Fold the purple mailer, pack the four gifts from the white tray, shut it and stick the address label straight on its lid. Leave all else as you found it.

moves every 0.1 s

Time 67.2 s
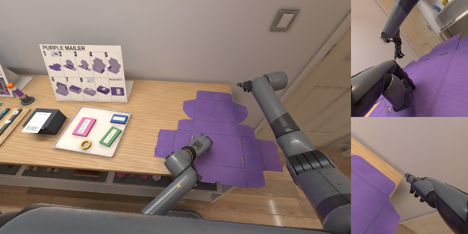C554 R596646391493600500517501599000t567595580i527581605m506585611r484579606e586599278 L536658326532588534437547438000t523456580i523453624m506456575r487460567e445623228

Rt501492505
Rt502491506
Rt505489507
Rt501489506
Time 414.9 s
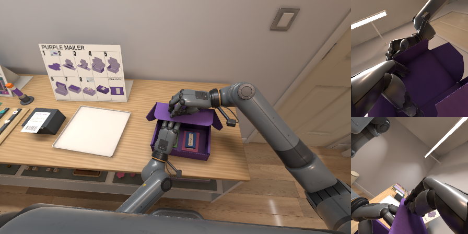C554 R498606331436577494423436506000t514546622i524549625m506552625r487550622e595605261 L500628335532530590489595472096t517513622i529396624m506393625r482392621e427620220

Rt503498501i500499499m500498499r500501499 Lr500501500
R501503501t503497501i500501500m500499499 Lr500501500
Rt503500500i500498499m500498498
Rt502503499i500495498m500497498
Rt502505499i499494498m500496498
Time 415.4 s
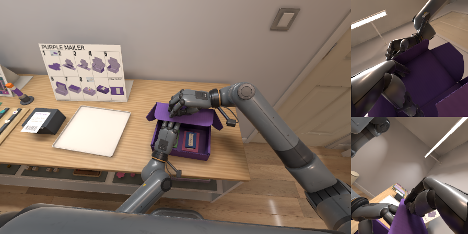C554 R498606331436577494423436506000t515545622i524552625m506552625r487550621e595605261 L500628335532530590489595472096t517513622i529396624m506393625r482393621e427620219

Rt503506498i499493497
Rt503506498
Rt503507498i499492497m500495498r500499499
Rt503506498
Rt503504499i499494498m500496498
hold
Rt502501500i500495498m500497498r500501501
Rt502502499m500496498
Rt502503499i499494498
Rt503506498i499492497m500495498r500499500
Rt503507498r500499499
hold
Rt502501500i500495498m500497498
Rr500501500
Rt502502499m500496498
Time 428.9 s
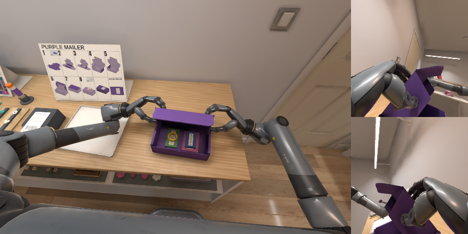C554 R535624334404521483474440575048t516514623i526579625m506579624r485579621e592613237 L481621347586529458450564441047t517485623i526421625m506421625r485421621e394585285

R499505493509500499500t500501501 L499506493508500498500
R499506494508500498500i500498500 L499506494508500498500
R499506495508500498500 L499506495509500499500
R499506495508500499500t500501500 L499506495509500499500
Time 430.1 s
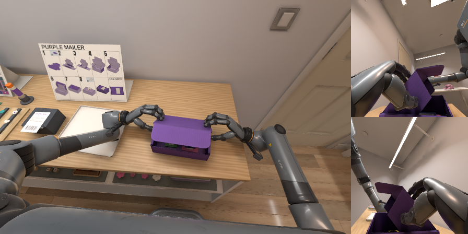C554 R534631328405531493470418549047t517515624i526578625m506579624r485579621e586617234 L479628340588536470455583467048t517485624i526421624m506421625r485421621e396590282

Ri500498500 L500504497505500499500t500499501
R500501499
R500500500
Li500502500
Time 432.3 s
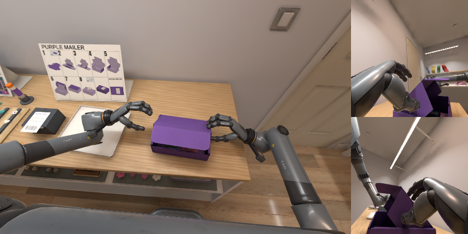C554 R537632327405532495469417546047t516516624i526579624m506579624r485579621e587616234 L467621339589543482454575452061t517492623i527414624m506414625r484415621e383580271

L495487495492489505500
Ri500499501 L496487495493489505500
Ri500498501 L500487494493489506500
L506488492492489506500
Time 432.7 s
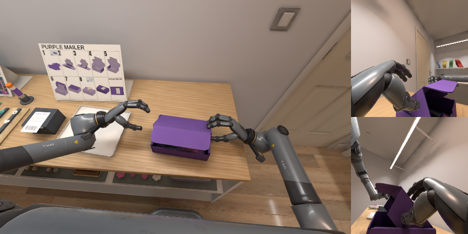C554 R537632327405532495469417546047t516516624i526579625m506579624r485579621e587616234 L466616338587549492458565437061t517492623i527414624m506414625r484415621e376571262

L511487491492488506500
L513487491491488506500
L513487491491488506500
L513487491492488506500
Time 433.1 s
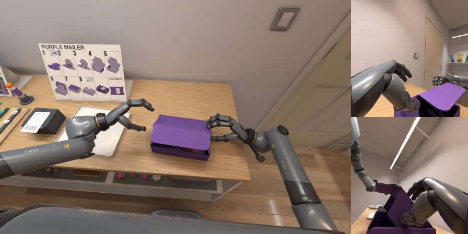C554 R537632327405532494469417546047t516516624i526579625m506579624r485579621e587616234 L471611335583556500465552422061t517492623i527414624m506414625r484415621e372564254

L514488490492488507500
Ri500498499 L516488489491488507500
L517490489492489506500
L521496490495492505500e530571458
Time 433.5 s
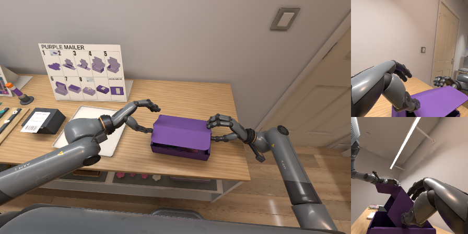C554 R537632327405532494469417546047t516516624i526578624m506579624r485579621e587616234 L477607330577563506474539412061t517492623i527414624m506414625r484414621e375577238

L526501491496494504500e537566472
L530502492496494503500e531546489
L532502491496494503500e522529502
L532502490497495503500e520524507
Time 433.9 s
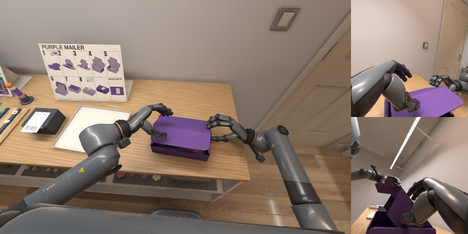C554 R537632327405532494469417546047t516516624i526578624m506579624r485579621e587616234 L490609326573568508480533408061t517492623i527414624m506414625r484414621e387598231

L533505490497496502500e525527505
Ri500498500 L536509490
L531509491
L517505495
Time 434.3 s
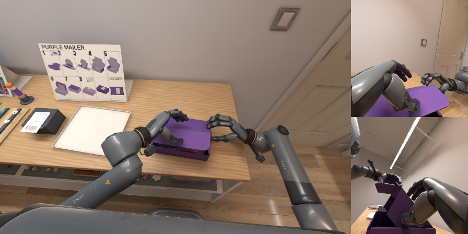C554 R537632327405532495469417546047t516516624i526579624m506579624r485579621e587616234 L503612323572569509483531406061t517492623i527414624m506414625r484414621e399610232

hold
L499500500500500500500
hold
hold
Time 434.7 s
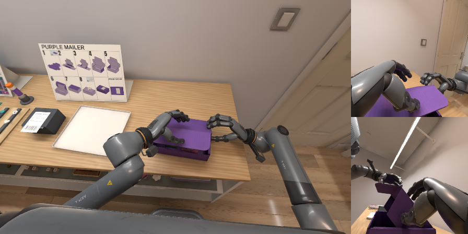C554 R537632327405532495469417546046t516516624i526578624m506579624r485579621e587616234 L503612323572569509483531406061t517492623i527414624m506414625r484414621e401610232

R508499500 L501502499
R516498501 L501504499
R520497502 L501505500
R518496502i500501500 L501505500500499500500
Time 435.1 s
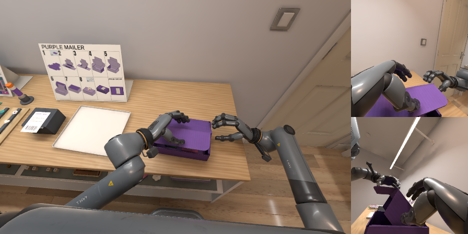C554 R543631327405532495469417546046t516516624i526577624m506579624r485579621e588615234 L503614322572569509483531406061t517492623i527414624m506414625r484414621e401611231

R511497501
R504499500
hold
hold
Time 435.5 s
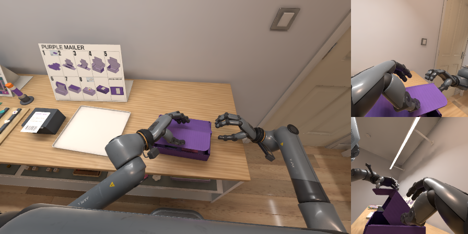C554 R545631327405532495469417546046t516516624i526578624m506579624r485579621e589615235 L503614322572569510483531406061t517492623i527414624m506414625r484414621e402611230

R504501510503499495500t501503499i500498500m500497500r500497500 L500501500t499501500
R509502520505498490500t501505499i500496500m500495500r500495500
R511502525505497488500t500505500i500496500
R511503525505497489500t500504500i500496500m500495500r500495500
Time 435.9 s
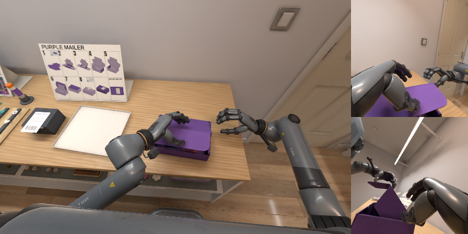C554 R548632334410543494459419541038t517520623i526575624m506575624r485575621e592613243 L503614322572569510483531406061t517492624i527414624m506414625r484414621e402611230

R511503524505498489500t500503500i500496500m500495500r500495500
R509503523505498488500t500504500i500496500m500495500r500495500
R498506524506498488500i500496500m500495500r500495500
R486510525506498488500t500504500i500496500m500495500r500495500
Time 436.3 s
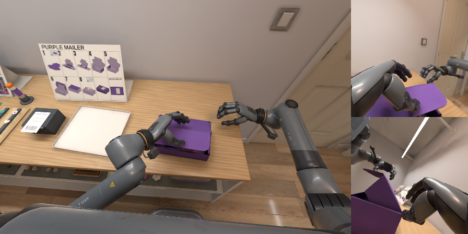C554 R550634346419559495443424532028t517524624i526569624m506568624r486568621e593609255 L503614322572569510483531406061t517492623i527414624m506414625r484414621e402611230

R479512525506497487500t500504500i500496500m500495500r500495500
R479512525506497487500t500504500i500496500m500495500r500495500e494491525
R480512525506498487500t500504500i500496500m500495500r500495500
R479512523506498487500t500504500i500496500m500495500r500495500
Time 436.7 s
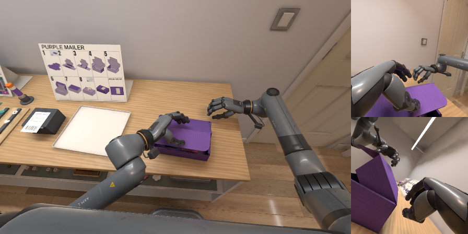C554 R541640356432573498428434523017t517529624i525564624m506562624r486562621e589605266 L504614322572569510484531406061t517492623i527414624m506414625r484414621e402611230

R471510516505498490500t500504500i500496500m500495500r500495500
R464509508503499494500t500504500i500496500m500495500r500495500
R461509504502500496500t500504500i500496500m500495500r500495500
R461508504502500496500t500505500i500496500m500495500r500495500
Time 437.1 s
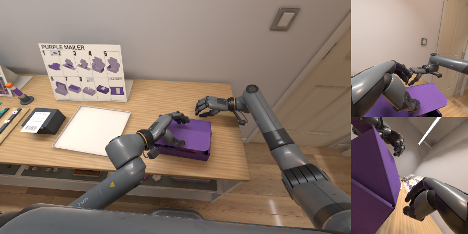C554 R528644360439579499422440519008t517533624i525560624m506556625r487556621e583606271 L504614322572569510483531406061t517492623i527414624m506414625r484414621e402611230

R462508504502499496500t500505500i500496500m500495500r500495500
R463508503502499496500t500505500i500495500
R469507496502500497500t500505500i500495500
R477505490t500505500i500495500
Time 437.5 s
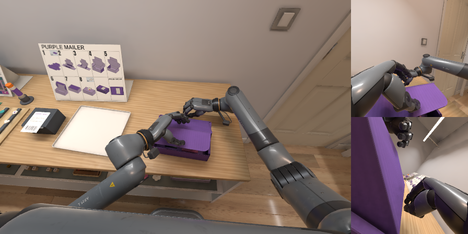C554 R512648360443582501419444516000t517540624i524554625m506551625r487551621e577608272 L504614322572569510483530406062t517493624i527414624m506414625r484414621e402611230

R488503491t501509497i500495498m500497499
Rt502522491i499488495m500493497
Rt505533482i498481490m500490494 Lt499500501
Rt506535479i498479489m500490494
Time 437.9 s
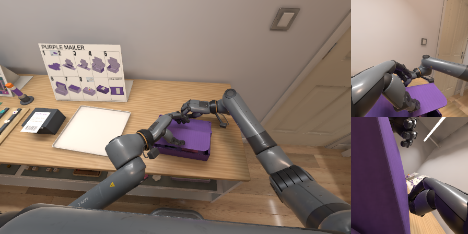C554 R510648359443582501419444516000t516546622i524552624m506550624r487551621e577609270 L503614322572569510483531406062t516493624i527414624m506414625r484414621e402611230

Rt506533480m500490494 L500501500501500500500
L500503501504500500500
L500506501506500499500
L500507501508500498500t500499499
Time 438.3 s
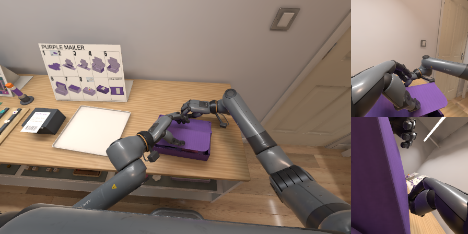C554 R510648359443582501419444516000t516547621i524552624m506550624r487551621e577609270 L503615323572568513484535408062t517493624i527414624m506414625r484414621e403611228

L500509502508500499500
L501509503507500499500
L501509505505500499500
L501509506504500499500
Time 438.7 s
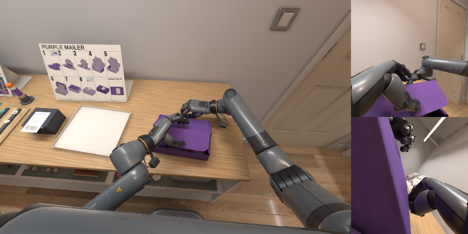C554 R510648359443582501419444516000t516547621i524552624m506550624r487551621e577609271 L504619324574565519484545412062t518493624i527414624m506414625r484414621e405612224

L501509506503500500500t498498500
L501506504502500500500
hold
hold
Lt497497500
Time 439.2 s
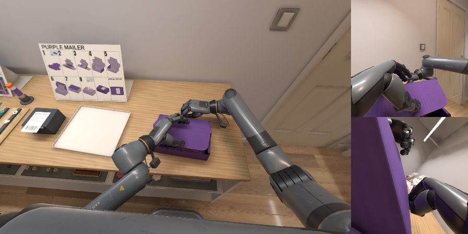C554 R510648359443582501419444517000t516547621i524552624m506550624r487551621e577609271 L504620325574564521484546413062t518493624i527414624m506414625r484414621e407613224

L501502501
L501504503499500500500
L501506505498500500500t497497500
L501507505498500500500
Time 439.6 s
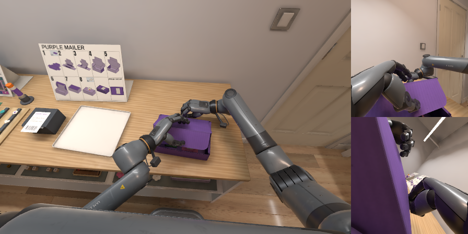C554 R510648359443582501419444517000t516547621i524552624m506550624r487551621e577609271 L504622326574565520484545412061t517492624i527414624m506414625r484414621e407613226

L501508505498500501500
L500509503500500500500
L500510501502500500500t498497499
L500510500504500500500
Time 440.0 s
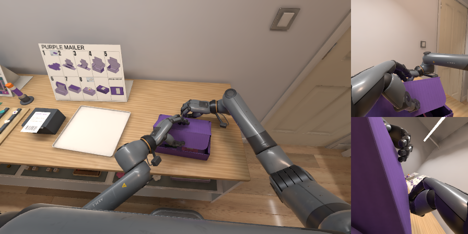C554 R510648359443582501419444517000t516547621i524552624m506550624r487551621e577609270 L504625327574565519484544411061t517492624i527414624m506414625r484414621e407614226

L500509500504500499500
L500507501t498497500
L500504501501500500500
hold
